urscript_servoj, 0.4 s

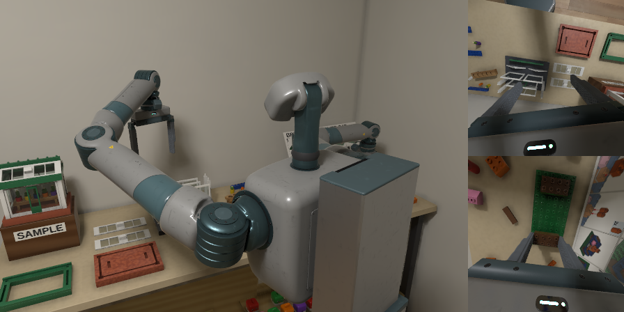R joints 83 27 91 83 -84 -91 -3, 356 -791 842, 0 0 -100, 96 -29 0, 62. L joints 105 17 -76 72 99 -111 59, 668 82 1123, 0 0 -100, 0 100 0, 128. Torso joints 628. Base. Camera -455 619 1561, 73 -59 -35, -63 -77 -2
servoj([1.4565, 0.4681, 1.5920, 1.4530, -1.4598, -1.5918, -0.0554]) # right
rq_move(131) # right
servoj([1.8287, 0.2955, -1.3294, 1.2635, 1.7195, -1.9410, 1.0247]) # left
rq_move(0) # left
set_torso([0.628])
set_base([0.000, 0.000, 0.0000])

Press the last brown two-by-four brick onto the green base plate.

servoj([1.4492, 0.4667, 1.5997, 1.4528, -1.4532, -1.5859, -0.0562]) # right
rq_move(150) # right
set_base([0.000, 0.000, 0.0001])
